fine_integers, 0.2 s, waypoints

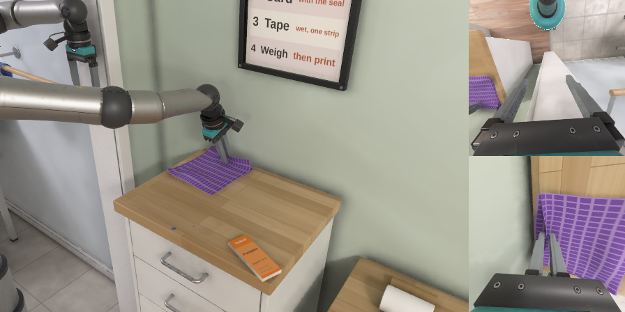R 588 -412 1047, 36 -3 -93, -93 7 -36, 9. L 399 -39 1220, 0 0 -100, 0 100 0, 80. Camera -252 -1021 1617, 72 50 -48, 58 -82 3
58789,-41191,104690,-19438,21033,-3910,929,39888,-3937,122017,32,-31409,6,8000

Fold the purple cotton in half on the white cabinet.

59029,-41228,105703,-19432,21024,-3974,4476,39898,-3925,122015,33,-31408,6,8000
